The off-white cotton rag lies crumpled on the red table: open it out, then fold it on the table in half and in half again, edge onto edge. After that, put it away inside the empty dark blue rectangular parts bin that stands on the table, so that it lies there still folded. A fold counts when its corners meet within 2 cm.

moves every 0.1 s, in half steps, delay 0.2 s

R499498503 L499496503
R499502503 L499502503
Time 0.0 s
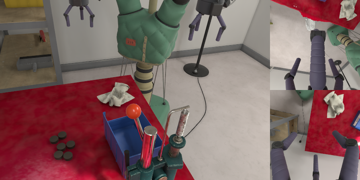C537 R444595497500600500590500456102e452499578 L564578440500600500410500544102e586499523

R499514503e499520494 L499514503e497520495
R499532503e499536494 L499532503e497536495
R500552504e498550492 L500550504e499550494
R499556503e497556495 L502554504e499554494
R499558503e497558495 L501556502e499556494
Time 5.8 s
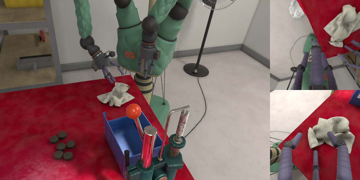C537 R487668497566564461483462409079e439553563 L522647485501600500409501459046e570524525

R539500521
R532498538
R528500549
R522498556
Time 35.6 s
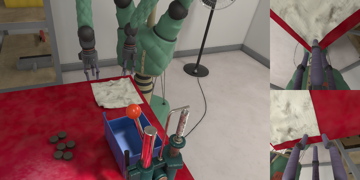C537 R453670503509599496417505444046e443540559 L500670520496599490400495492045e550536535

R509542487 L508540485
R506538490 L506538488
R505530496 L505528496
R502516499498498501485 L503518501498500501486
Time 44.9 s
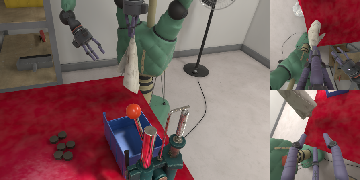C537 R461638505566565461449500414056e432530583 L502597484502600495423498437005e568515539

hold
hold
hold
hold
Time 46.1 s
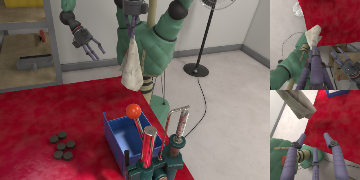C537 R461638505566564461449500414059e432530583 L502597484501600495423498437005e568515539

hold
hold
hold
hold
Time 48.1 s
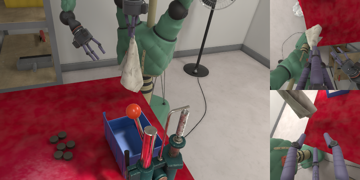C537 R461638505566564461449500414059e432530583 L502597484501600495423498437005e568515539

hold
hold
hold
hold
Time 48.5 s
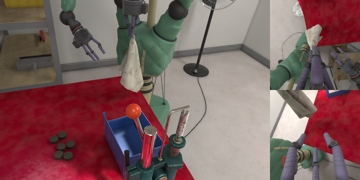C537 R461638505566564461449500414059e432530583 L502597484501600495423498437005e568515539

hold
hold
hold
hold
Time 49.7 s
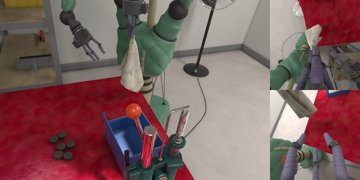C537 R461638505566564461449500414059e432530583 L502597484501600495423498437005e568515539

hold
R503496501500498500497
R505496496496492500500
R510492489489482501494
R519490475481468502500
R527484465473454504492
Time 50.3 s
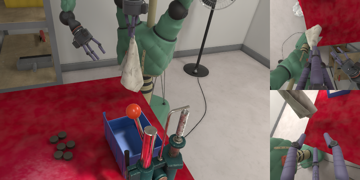C537 R462638504567564462452498412057e432531581 L502597484501600495423498437005e568515539

R535482457469442504500
R537480453464436504496
R538480450464432504500
R538480450461432503496
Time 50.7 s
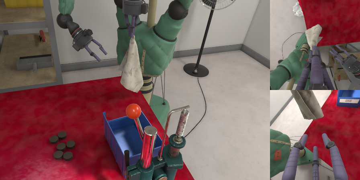C537 R467636498575560474481482404044e433536573 L502597484501600495423498437005e568515539

R538480450461432503500
R539482452461432503497
R539486457462434500500
R535492463462434499500
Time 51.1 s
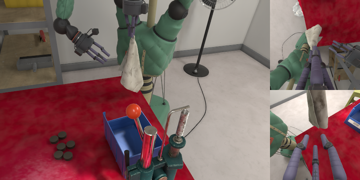C537 R473633489581558492520461410037e437542561 L502597484501600495423498437005e568515539

R533502473460436495500
R531508481459436493496
R530512488460438490500
R527514491463442489500
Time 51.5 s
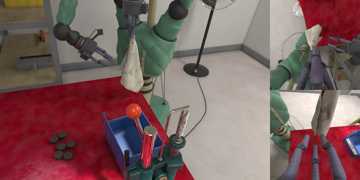C537 R478633483581557511549442435033e442551550 L502597484501600495423498437005e568515539

R522510496471454490500
R516508497479466493500
hold
R505500502495492498500
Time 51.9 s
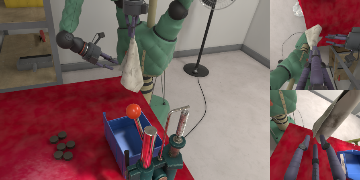C537 R482635482579556524561429464033e446558543 L502597484501600495423498437005e568515540

hold
hold
R501496502
hold
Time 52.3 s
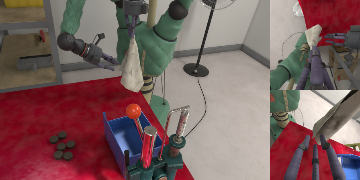C537 R483636482579556526561428467033e447559542 L502597484501600495423498437005e568515540

R504500503
R512504506
R522512509
R533518513
R539522517500500500497
R542522518
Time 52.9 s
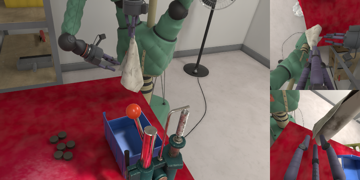C537 R485637482579556526561428467033e448559542 L502597484501600495423498437005e568515539

R534518515500500500487
R521512512
R511504508498500501488
R503500507
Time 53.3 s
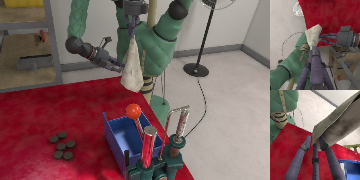C537 R491641485579556526561428467020e449558542 L502597484501600495423498437005e568515539

hold
hold
hold
R499496503500500500495
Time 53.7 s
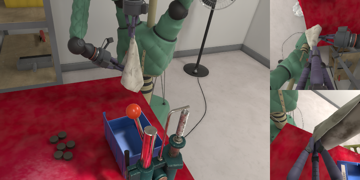C537 R492642485579556525562428468007e449557542 L502597484501600495423498437005e568515539

hold
hold
hold
hold
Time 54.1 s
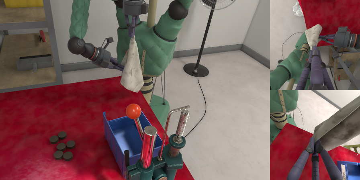C537 R492642485579556526562428468004e449557542 L502597484501600495423498437005e568515539

hold
hold
hold
hold
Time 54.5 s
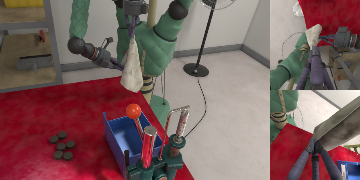C537 R492642485579556526562428468004e449557542 L502597484501600495423498437005e568515539

hold
hold
hold
hold
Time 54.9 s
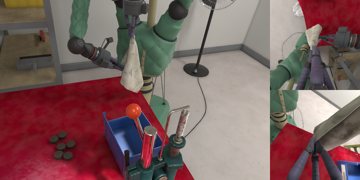C537 R492642485579556526562428468004e449557542 L502597484501600495423498437005e568515539

R496496506502506504500 L504500498498494501500
R488494512502516508500 L505504493498486501500
R477490522503532516500 L511512486500474500500
R469486528502544523500 L515518480500466500500
R466482534505554529500 L518524473500458500500
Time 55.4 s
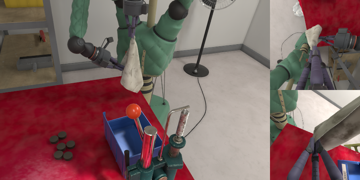C537 R491642486579558522562430464004e447553545 L503598483501600495426497433005e569515539

R470478539507558532500 L521526470498452501500
R482474542511562532500 L523528469500450500500
R496470542513562531500 L522526467500450500500
R509466542515562531500 L520526468500452500500
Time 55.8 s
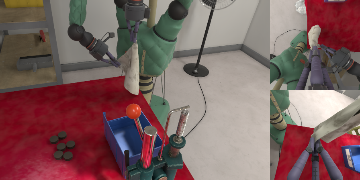C537 R486639492572570501557441443004e445537560 L506602478502600496444498417005e568517536

R518464542514562529500 L520526468497452499500
R531462541516562528500 L521528470497452499500
R541460538517562527500 L521526470498452501500
R546458531518560524500 L522526472500454500500
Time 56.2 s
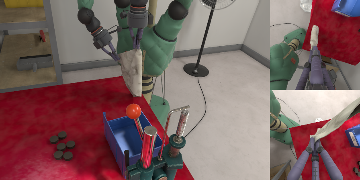C537 R487634499555582483541456420004e451523575 L509607472504600496470498405005e567520532

R550460525519556522500 L520524473500456500500
R553462519518554518500 L518522473500458500500
R558462514519554517500 L516520474498460501500
R562462508519556517500 L516522474498460501500
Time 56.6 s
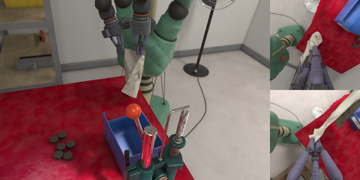C537 R495628504536590477517469406004e460514583 L512612467505600498496498400005e566522528

R567462505521558516500 L516522474500458500500
R565464502520554515500 L517520476500460500500
R555470500517546512500 L514516482500468500500
R540478501512532507500 L509510487497478499500
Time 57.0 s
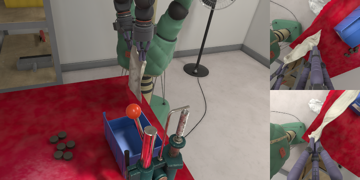C537 R505622505519596479489481403004e470511583 L515616463505600499520498402005e566525525

R521486503506518504500 L505504496499488498500
R508492503503508501500
L499498503500498500500
L499496503
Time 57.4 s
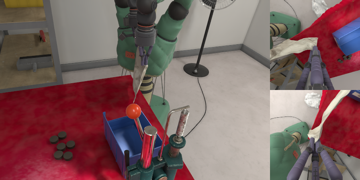C537 R512619505511598483473486405004e474511582 L517619460505600499533497406005e566526524

hold
hold
hold
hold
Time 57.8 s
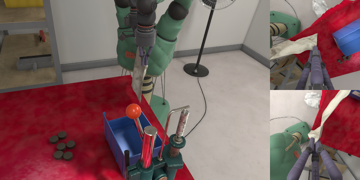C537 R512619505511598483472487405004e474511582 L517619460505600499533497406005e566526524

R497496504 L499496503
hold
hold
R499498503
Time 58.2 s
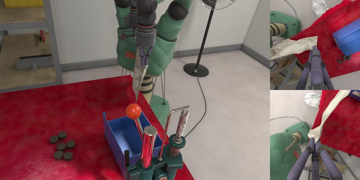C537 R512619505511598483472487405004e474511582 L517619460505600499533497406005e566526524

L499496503
hold
hold
hold
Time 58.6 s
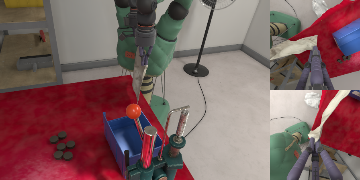C537 R512619505511598483472487405004e474511582 L517619460505600499533497406005e566526524

hold
hold
hold
hold
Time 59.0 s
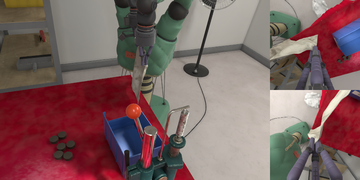C537 R512619505511598483472487405004e474511582 L517619460505600499533497406005e566526524

hold
hold
R489504505 L488504503
R477516507501500497500 L477516502
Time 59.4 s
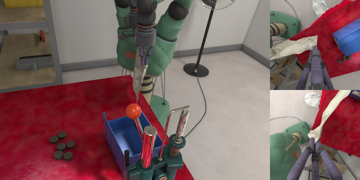C537 R512619505511598483472487405004e474511582 L517619460505600499533497406005e566526524

R452532507504500494500 L453532503
R434548505505500491500 L434548501
R414558501504502489500 L414558497499502498500
R403566498501502488500 L404566495
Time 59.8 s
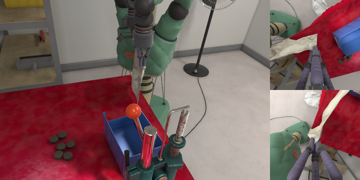C537 R507622505513598484472488405004e470512581 L512622460505600499533498406005e561529521

R397570494499504489500 L399570493496504497500
R396574492499504489500 L396574492496504497500
R396578492501504488500 L396578492496504497500
R398580491503504488500 L398580491499504498500
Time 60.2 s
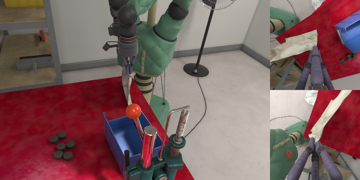C537 R491634504520597485470491405004e460518577 L496634459507600499532497405005e548538515

R400584490503504488500 L403584491499504498500
R404588491505504487500 L405588492499506498500
R410588492505502487500 L412588492499506498500
R417586493505502487500 L419586493497506499500
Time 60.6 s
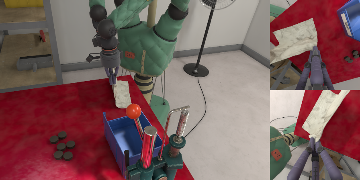C537 R474648503527595486468495405004e449527570 L479648457509600499529496404005e532553510

R429580494506502488500 L428580493497504499500
R437576495506502490500 L437576495497504499500
R446570495507502492500 L446570495499502498500
R451564495505502493500 L454566496499502498510
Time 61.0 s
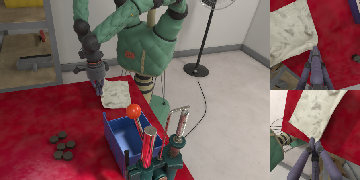C537 R460663501535593489467501406004e438540564 L465663456511599498526495404005e520569509

R462552496504502494500 L463552498499502498507
R472538498503502496500 L473536500497502499524
R484520499 L484516499498502501500
R494508501502500499500
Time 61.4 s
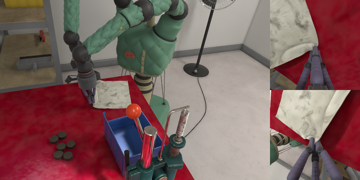C537 R451674500539592492466506406004e433550560 L457674455512599498525495403006e512582509

hold
hold
hold
hold
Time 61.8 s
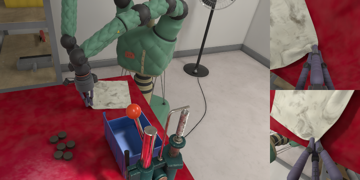C537 R450676500540591492466507406004e432552559 L455675455512599497524494403023e512584509

hold
L504494503500500500514
L504486503501500502500
L505472502503500505510
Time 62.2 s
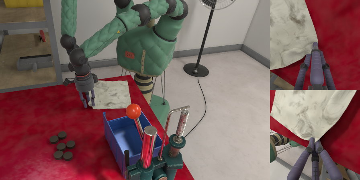C537 R450676500540591492466507406004e432552559 L455675455512599497524494403036e512583509

L518448500503502512500
L534428501505504515500
L563416501505508520500
L584416504507512519500
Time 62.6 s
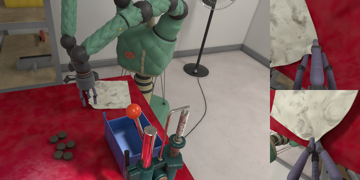C537 R450676500540591493466507406004e432552559 L457669455507600498524497403046e516575508

L604422503507516519500
L610428507509520518500
R503496501501506502500 L607442519505530515500
R503496501503510501500 L599456535501542511500
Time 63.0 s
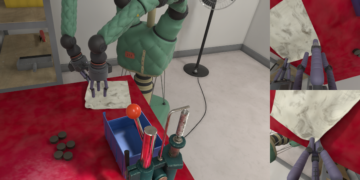C537 R450676500540591493466507406004e432552559 L472656455496600502515502401046e533556508

R503496501505516502500 L589476555495556507500
R501496502507520501500 L580490570490568503500
R501496502507524501500e497498495 L576502579487574502500
R501496502507526501500 L571506583487578500500
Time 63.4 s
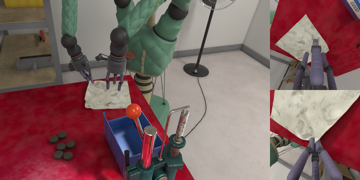C537 R450676500539592492459509409004e432551560 L488651462491600502486500401046e548543512

R500498500506526504500 L564508582487578500500
R503498501506524504500 L552512581488578497500
R503498501506520504500 L536518578489578496500
R501496502506518504500 L519524575490578494500e501486515
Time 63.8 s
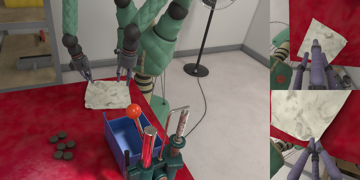C537 R450676500536593490446512417004e432550559 L499652476490600498444493417046e557535520

R501496502504516505500 L506528573490578494500e488492508
R501496502504516505500 L500528573490578494500
R503496501504516505500 L497528572490578494500
R503496501504516505500 L497528572490578494500
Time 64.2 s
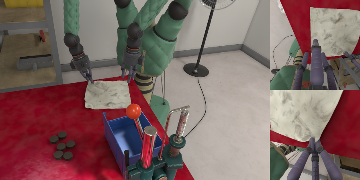C537 R450676500533594489438513423004e433549560 L501657488492600496413491451046e557533523

R503498501504514505500 L498530570490576494500
R501498502504514503500 L498528565490572494500
R501498502504512503500 L499522554493558495500
L499514538494542496500
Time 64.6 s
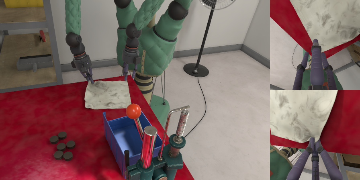C537 R450676500530595489431514429004e434548559 L501663500494600493400493494046e554533525

L500506522497522499500
R500496500501502502500
hold
L501498502500500500500
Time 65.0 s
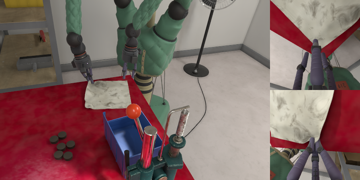C537 R450676500529595489428514432004e434548559 L500665505494599491401495513046e553533527

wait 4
R503496501 L503498501
L504498500
hold
R503498501
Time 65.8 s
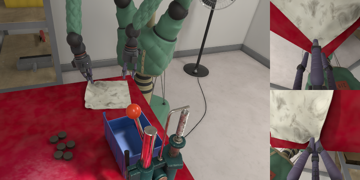C537 R450676500528595489428514432004e435548559 L500665505494599492401495513046e553533527

hold
hold
L494516512500498500500
L488536521500496500500
L483558533500496500500
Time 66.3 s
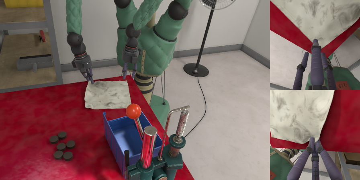C537 R451676500528595489428514432004e435548559 L501665505494599492401495513046e553533527

L482566531500496500500
L489556523500496500500
L495540513500496500485
hold
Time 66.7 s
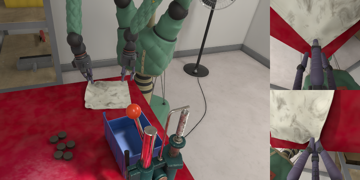C537 R451676500528595489428514432004e435548559 L498675509494600492401495511046e546541526

L501506502498496501471
L503502501498498501500
L500502500498502501460
L503504496500500500460
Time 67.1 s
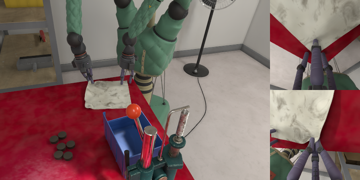C537 R451676500528595489428514432004e435548559 L497678510494599492401495509045e546543526

hold
L502502499
L503502501497502499500
hold
